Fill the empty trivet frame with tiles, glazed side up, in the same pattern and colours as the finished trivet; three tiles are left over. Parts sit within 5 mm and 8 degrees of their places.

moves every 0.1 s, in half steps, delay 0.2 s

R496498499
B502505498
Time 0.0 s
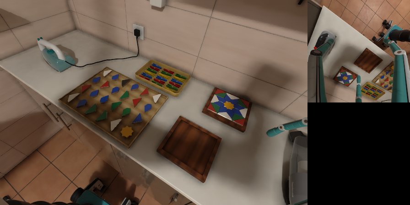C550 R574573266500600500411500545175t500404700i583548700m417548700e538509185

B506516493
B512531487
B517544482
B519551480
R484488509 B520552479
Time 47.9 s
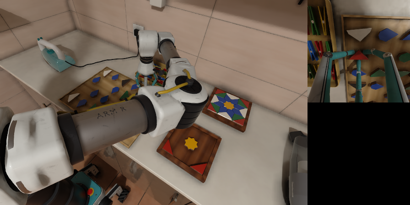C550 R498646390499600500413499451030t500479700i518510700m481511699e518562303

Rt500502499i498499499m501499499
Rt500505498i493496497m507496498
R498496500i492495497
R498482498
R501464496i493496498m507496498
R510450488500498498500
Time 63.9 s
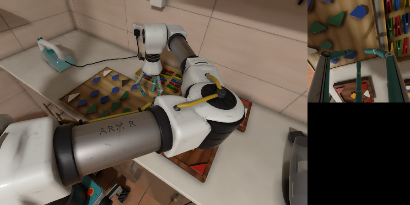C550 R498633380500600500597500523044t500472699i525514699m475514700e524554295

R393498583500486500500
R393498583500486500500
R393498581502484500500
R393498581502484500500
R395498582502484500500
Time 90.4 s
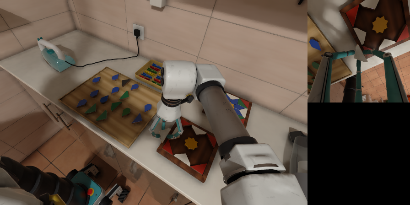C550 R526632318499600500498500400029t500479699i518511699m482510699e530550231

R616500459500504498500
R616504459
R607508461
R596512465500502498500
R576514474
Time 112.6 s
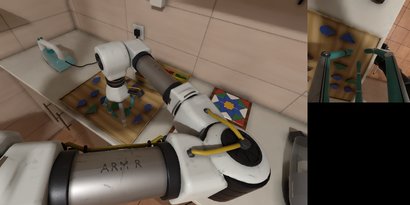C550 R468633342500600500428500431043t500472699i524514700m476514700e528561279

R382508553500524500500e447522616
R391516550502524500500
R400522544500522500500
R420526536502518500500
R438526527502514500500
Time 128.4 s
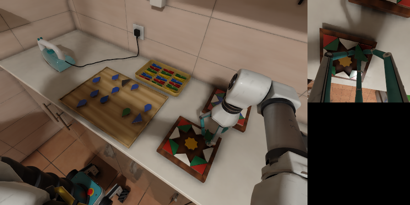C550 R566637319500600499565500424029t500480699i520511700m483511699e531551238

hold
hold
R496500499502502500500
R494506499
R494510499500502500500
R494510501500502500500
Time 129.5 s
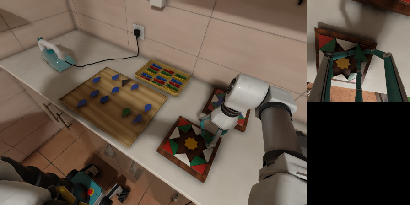C550 R566640319500600500564500423029t500480699i519511699m483510699e531552238

hold
hold
Rt500503499i494497499m506498499
R496496499t500501500i498499500m502499500
Rt500499500i501500500m499500500
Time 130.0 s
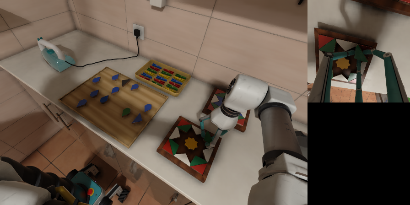C550 R566641319500600500564500423029t500480699i519511699m483510700e531552238

R498492500t500499500i501501500m499501500
R498482500t500498500i501501500m498501500
R496468501t500501500i499500500m500500499
R482462509500506500500t500497500i502501500m498501500
R468466520500514500500t500491500i507504500m493504500
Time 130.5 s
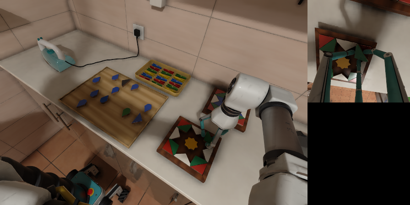C550 R566638319500600500564500423032t500479700i520512699m481511699e531552238

R444474536500524500500t500490500m492505500
R427480551500532500500i504502500
R406484566500540500500i501500500e507498540
R392488573500546500500m499500500
R385494580500550500500
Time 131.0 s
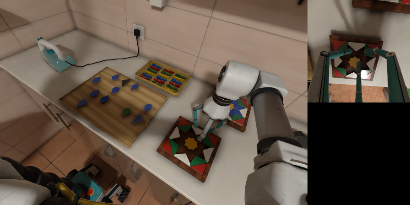C550 R554633327500600500549500413050t500469700i527516699m473516699e532551242

R383498580500552500500
R385498580500552500500
R383498580500552500500
R383502580500552500500
R385506580500552500500
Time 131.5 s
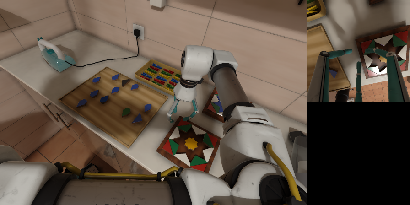C550 R530633345500600500512500401050t500469700i527516699m473516699e533553257

R392514575500548500500e489514588
R401520569500544500500
R420524554500536500500
R439524541502528500500
R461522525502518500500
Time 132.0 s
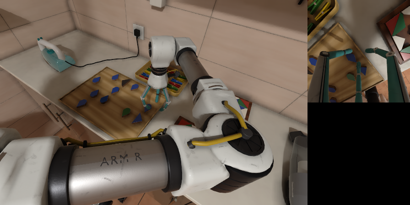C550 R507637361500600499477499403050t500469700i527516699m473516699e530557276

R477516514502510500500
R489508506
hold
hold
hold
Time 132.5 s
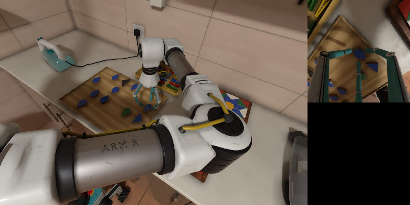C550 R502640365500600500469500405050t500469700i527516699m473516699e529559280

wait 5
R496508497
R496516497500498500500
R496524497
R498522500500498500500t500503500i498499500m502499500
R498518502t500505500i496497500m504498500
R498514500t500505500
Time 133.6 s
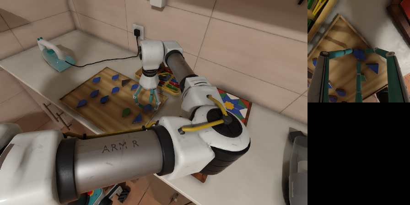C550 R502644365500600500470500405049t500469700i527515699m473515699e528560280

Rt500505500i496498500m504498500
Rt500505500i496498500m504498500
Rt500505500i496498500m504498500
Rt500501500i496498500m500499500
Rt500504499i495497499m504497499
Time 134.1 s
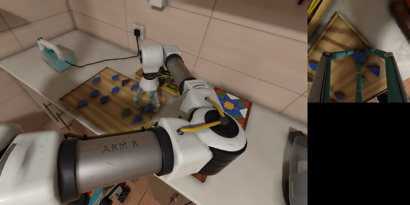C550 R502646365500600500470500405037t500476700i521512700m478513700e528561280

R498494500t500506498i493496498m507495498
R498482500i495497498m507497498
R498464498500498500500t500504498m505497498
R507450487500492500500t500504499
R520446471500486500500t500503499
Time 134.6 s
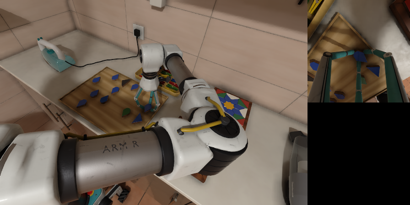C550 R503643364500600500471500404035t500477699i521512700m479513699e528560280

R540450453500476500500m505497499
R557458434500468500500
R573470416500458500500
R583480404498452500500
R587488396498448500500
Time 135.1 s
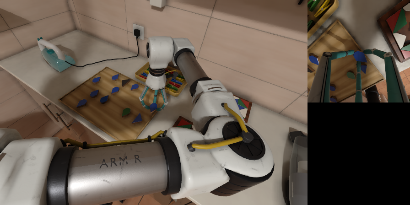C550 R512634354500600500489500401036t500477699i521512699m479512699e532555267

R589492397498446500500t500504499i495496498m506497498
R589494397500446500500t500505499i494496498
R587496396500446500500i493495498m507497498e490478392
R587500394500446500500
R587502396498446500500
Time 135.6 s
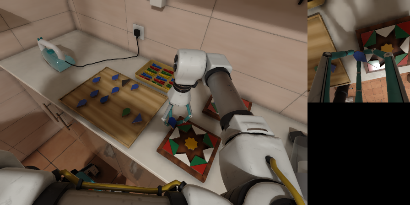C550 R532633331500600500529500404035t500477699i521512699m479513699e532552243

R584508402498450500500
R574512412498456500500
R558516430500464498500
R543516447500472498500
R527514466500482498500
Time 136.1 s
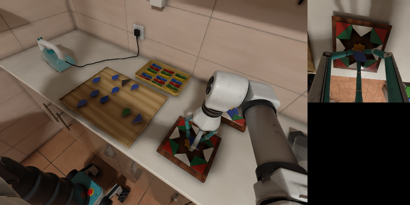C550 R550635311500600499561500421035t500477699i521512699m479513699e528549226

R516508481500490500500
R506504491500494500500
R499500496
hold
hold
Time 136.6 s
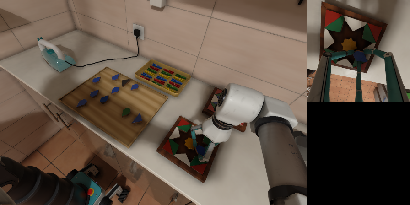C550 R555638306500600500568500427035t500477699i521512699m479513699e527548223

hold
R496502501m506496499
R496506501500502500500
R496510501
R498510500
R496508499
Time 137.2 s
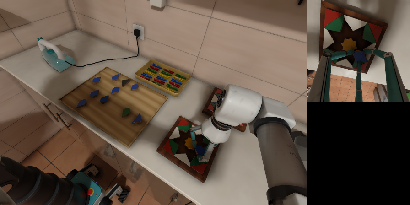C550 R554639306500600499567500426035t500477699i521512699m479512699e527549223

R496504499
R496502499
hold
hold
Rt500504499i494497498m504497498
R498496500t500501500i498499500m501499500
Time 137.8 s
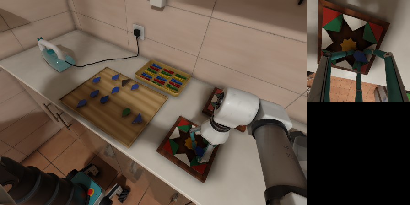C550 R554641306500600499567500426035t500477699i521512699m479512699e527549223

Rt500499500i501500500m499500500
R498492500t500499500i502501500m499501500
R496488501t500498500i502501500m499501500
R496484501t500498500i502501500m498502500
R496482499t500496500i503502500m497502500
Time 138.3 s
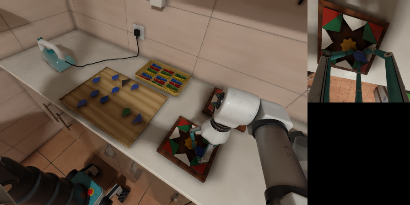C550 R555640306500600499567500426039t500475699i523513699m478513699e527549223

R498482500t500496500m497502500
Rm498501500
hold
R496496499
hold
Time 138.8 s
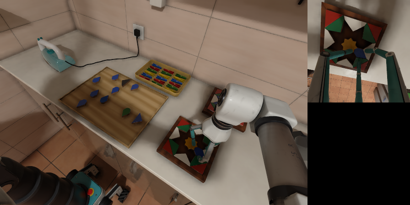C550 R555638306500600500567500426047t500470699i526515699m474515700e527548223

hold
R482486507t500498500i501501500m498501500
R466478518
R443474534t500499500m499500500
R424476547
R406482557
R392486565e514504545
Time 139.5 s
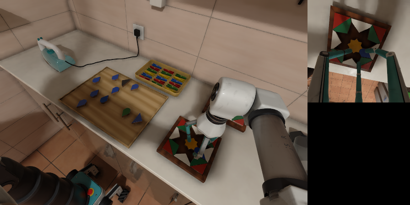C550 R545634312500600500567500426050t500469699i527516699m473516700e528549225

R385492570500502500500e515506558
R381494571e516506566
R381496571
R381498571
R383498571
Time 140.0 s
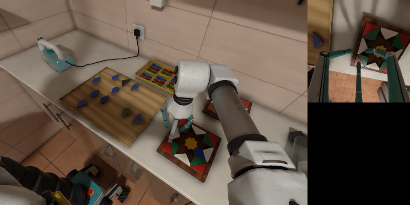C550 R522633326500600499567499425050t500469699i527516699m473516700e531550239

R383496569
R383496569
R381496571
R381498571500502500500
R379498571e485512613
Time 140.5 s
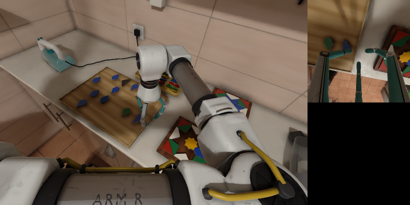C550 R497633342500600499567499425050t500469699i527516699m473516700e532554261

R381498571
R381498569
R383500569
R383500567
R383498569
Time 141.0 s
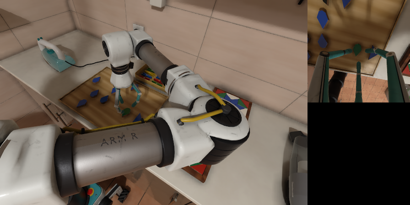C550 R469633359500600499566499425050t500469699i527516699m473516700e526558289

R383498569502502500500
R383502571
R383508569
R390516565
R401522559
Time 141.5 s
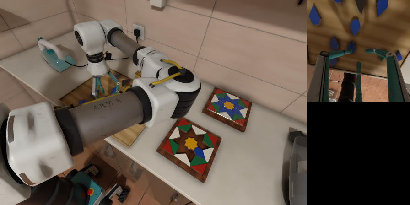C550 R446634373500600499565499424050t500469699i527516699m473516700e511561314

R422524546
R440524535
R461520521
R477516512
R489508506
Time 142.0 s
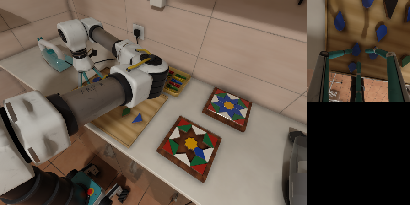C550 R430639383500600499565499424050t500469699i527516699m473516700e498564327

hold
hold
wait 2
R498508498500502500500
R496518497
R496524497
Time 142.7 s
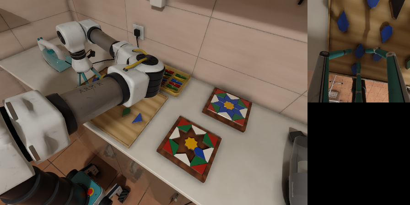C550 R429640384500600500565500424050t500469699i527516699m473516700e497565327

R498524498t500503500i498499500m503499500
R498520498t500505500i496497500m504498500
R498516498t500505500m504498500
R496508499t500505500i496497500m504497500
Rt500505500i496498500m504497500
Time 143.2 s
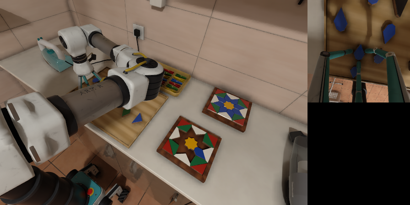C550 R429645383500600499565500424041t500473699i523513699m476514699e497568327

Rt500505500i496498500m504497500
Rt500501500i499499500m501499500
Rt500504499i493496498m506496498
R498496500t500505498i492495497m508496497
R498482500t500507498
R500466498
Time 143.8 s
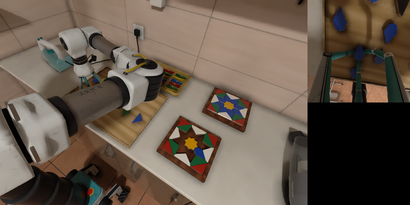C550 R429646383500600499565500424035t500476700i521512699m479512699e497568327

R512450492500504500500m507495498
R528446481500508500500
R553448469500516500500
R573456459500522500500
R594468447500528500500
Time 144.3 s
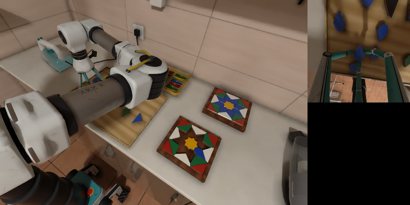C550 R433637381500600500561500421035t500477699i521512699m480512699e502563324

R607478439498530500500
R616488435498532500500
R616494435498534500500
R616498437498534500500
R614498436498534500500
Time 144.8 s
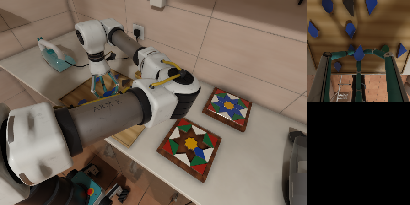C550 R460632367499600500539500408035t500477699i521512699m480512699e518561304

R616500437498532498500e551484383
R614500434500532498500
R616498435500534498500
R614498434498534500500
R616496435498534500500
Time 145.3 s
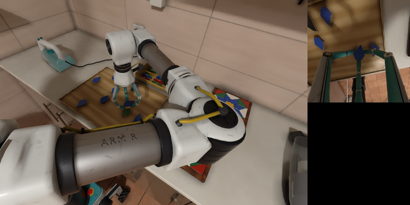C550 R486633353500600500515500401035t500477699i521512699m480512699e529558278

R616496437498534500500
R616496437500534498500
R616496437500532498500
R616498435500532498500
R618498435498534498500
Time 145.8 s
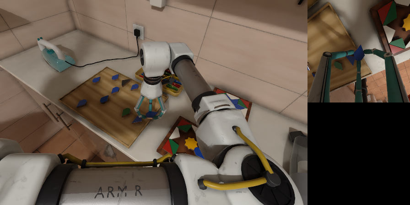C550 R512633339499600500489500401035t500477699i521512699m480512699e532555255

R616498435498534500500
R616496435500534500500
R616500435500534498500
R614504436500532498500e490484443
R607508441500530498500e492486458
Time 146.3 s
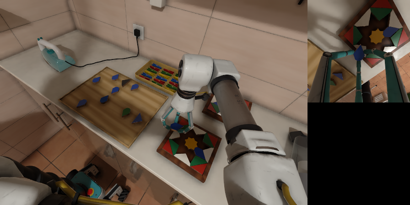C550 R539633325499600500464500407035t500477699i521512699m480512699e531552238

R598512447500528498500i493494498
R578516456500522498500
R557516466500518498500
R535514478
R519510487500506498500
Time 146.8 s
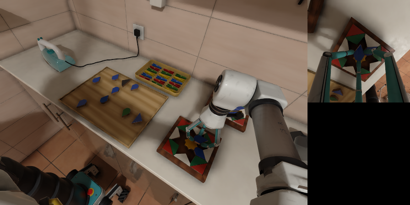C550 R557637315499600500448500415035t500477699i521512699m480512699e530551231

R507504493
hold
R498496500500502500500
hold
hold
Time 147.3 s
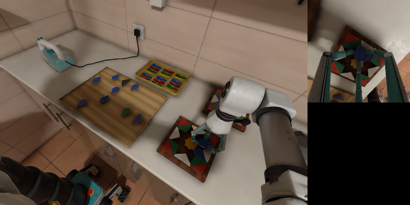C550 R560638314500600500446500416035t500477699i521512699m480512699e529551230

hold
hold
hold
R496496501
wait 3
R496502499
R496506499
R496510499
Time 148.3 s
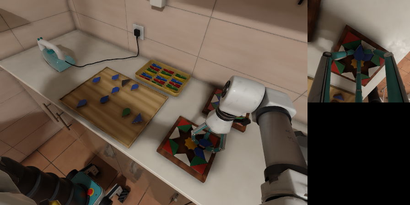C550 R559638314500600500446500416035t500477699i521512699m480512699e530551231

R496510499
R496508499
R496506499
hold
R496500499i493495498m506494498
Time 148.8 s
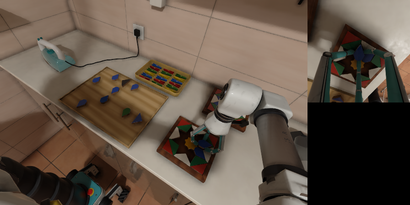C550 R559640314500600500446500416035t500477699i521512699m480512699e530551231

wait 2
R498496500t500505499i495496499m505496499
R498494500t500502500i498499500m502499500
Rt500499500i501500500m500501500
R496492499t500499500i501501500m499501500
R496488499t500498500i502501500m498501500
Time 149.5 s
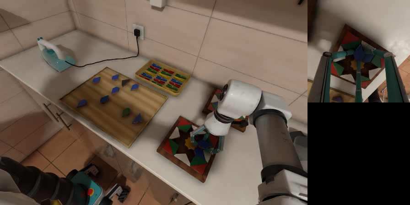C550 R559641314500600500446500416036t500476700i522512700m479512700e530552231

R496484499t500498500i502501500m498501500
R498482500t500496500i503501500m497501500
R498482500i502501500
Rm498501500
hold
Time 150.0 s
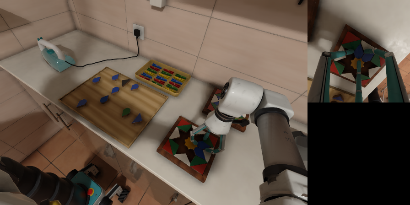C550 R559638314500600500446500416043t500472700i525514700m476514700e530551231

R496496499
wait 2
R482486509500498500500t500498500i502502500m498501500
R467476522500494500500
R444472540500488500500
R425476553500484500500
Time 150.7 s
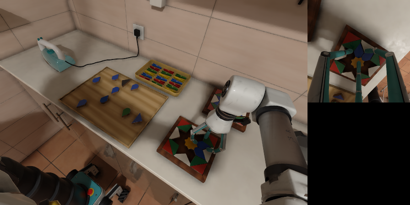C550 R558637315500600500446500416048t500470700i526515700m474515700e530551231

R406482568500482500500
R394486576498480500500
R385490580500478500500e510508563
R383494582500476500500e509510571
R383496580500476500500e507508579
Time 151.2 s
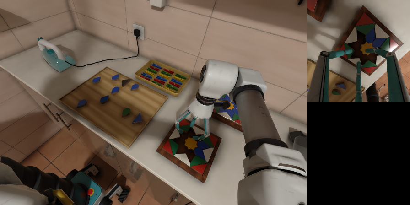C550 R540633328500600500458500409050t500469700i527516700m473516700e532552241

R381498579500476500500
R381498579500476502500
R381498579500476502500
R383498582500476500500
R382498583500476500500
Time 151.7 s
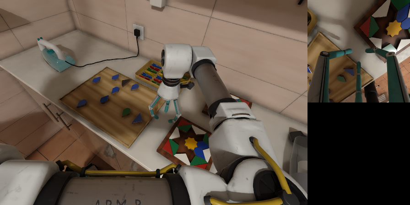C550 R512632347500600499477499403050t500469700i527516700m473516700e532555261

R382498583500478500500
R382498583500478500500
R383496582502478500500
R383496582502476500500e459504610
R385496582502476500500
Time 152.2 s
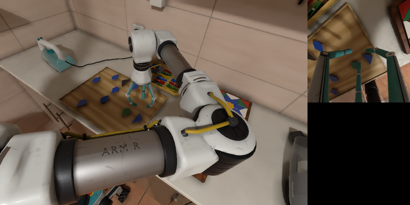C550 R490633364500600499492499400050t500469700i527516700m473516700e527559287

R384498584500476500500
R385500582500476500500
R383498580502476500500
R385498580502478500500
R385498580502478500500
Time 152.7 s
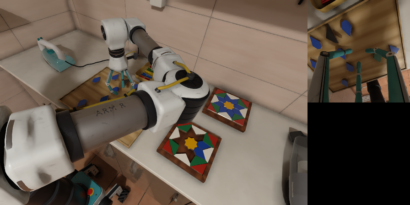C550 R465633382500600499510499401050t500469700i527516700m473516700e513559312

R385502580502476500500
R383508580502476500500
R390516575502478500500
R402522567502482500500
R420526554502484500500
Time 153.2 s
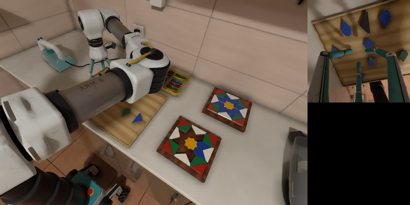C550 R440634400500600499528499404050t500469700i527516700m473516700e493560332

R440524539502488500500
R461520525502492498500
R477514516
R488508508502498500500
hold
